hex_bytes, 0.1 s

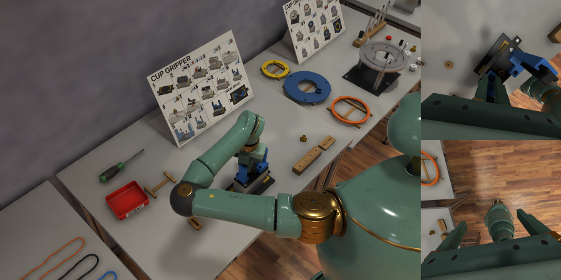R 756 952 880, 0 100 -1, 82 0 -57, 110. L 111 1062 779, 0 100 0, 95 0 -32, 15. Base. Camera 1184, 0 76 65, 100 0 0

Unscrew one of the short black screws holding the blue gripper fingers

8008008008008008000008037FF807803802A74CAC800800800
